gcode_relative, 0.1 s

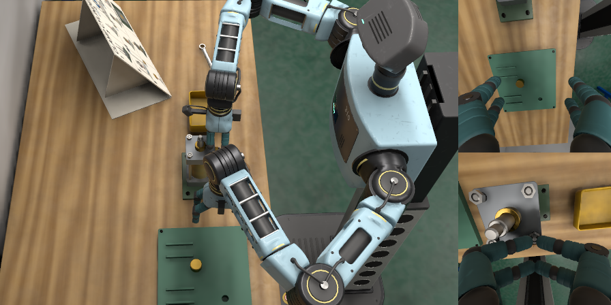R 410 -53 150, 0 0 -100, -10 -99 0, 3, tips 19 -10 109, 19 10 109, -19 7 107, -19 -6 107. L 418 188 195, 0 0 -100, -99 11 0, 98, tips 19 57 132, 19 -57 131, -19 -57 131, -19 57 131. Base. Camera 497 816 1447, -7 -54 -84, -100 6 5

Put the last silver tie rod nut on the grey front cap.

T1 G91 G1 X-0.6 Y0.0 Z0.5 A0.0 B0.0 C0.0 S11.7
T1 M100 (thumb) 0.0 -2.5 -0.1
T1 M100 (index) 0.0 2.6 -0.1
T1 M100 (middle) 0.0 2.1 -0.3
T1 M100 (ring) 0.0 -2.1 -0.3
T2 G91 G1 X0.0 Y0.0 Z0.0 A0.0 B0.0 C0.0 S78.2
T2 M100 (thumb) 0.0 -4.5 0.0
T2 M100 (index) 0.0 4.6 0.1
T2 M100 (middle) 0.0 4.6 0.1
T2 M100 (ring) 0.0 -4.6 0.1
